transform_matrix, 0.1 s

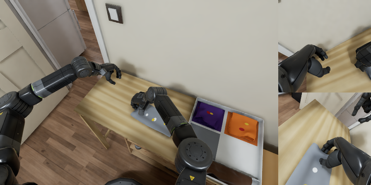R 546 113 856, 0 -4 -100, 10 99 -4, 25, tips 15 28 125, 24 69 125, 7 67 125, -10 40 66, -21 39 60. L 588 273 986, 8 -23 -97, -100 2 -9, 29, tips 15 -24 124, 24 -68 126, 6 -69 125, -10 -40 66, -21 -39 60. Base. Camera 182 -123 1613, 50 31 -81, 47 -88 -5
right matrix: -0.994 0.105 0.004 0.546 0.104 0.994 -0.042 0.113 -0.009 -0.042 -0.999 0.856; gripper: 0.025; thumb: 0.015 0.028 0.125; index: 0.024 0.069 0.125; middle: 0.007 0.067 0.125; ring: -0.010 0.040 0.066; little: -0.021 0.039 0.060
left matrix: -0.040 -0.996 0.084 0.588 -0.972 0.020 -0.232 0.273 0.230 -0.091 -0.969 0.986; gripper: 0.029; thumb: 0.015 -0.024 0.124; index: 0.024 -0.068 0.126; middle: 0.006 -0.069 0.125; ring: -0.010 -0.040 0.066; little: -0.021 -0.039 0.060
base: 0.000 0.000 0.000

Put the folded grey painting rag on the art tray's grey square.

right matrix: -0.995 0.104 0.004 0.546 0.104 0.994 -0.043 0.110 -0.008 -0.042 -0.999 0.854; gripper: 0.017; thumb: 0.015 0.033 0.125; index: 0.024 0.065 0.125; middle: 0.007 0.062 0.125; ring: -0.010 0.041 0.066
left thumb: 0.015 -0.025 0.124; index: 0.024 -0.069 0.126; ring: -0.010 -0.040 0.065; little: -0.021 -0.039 0.059
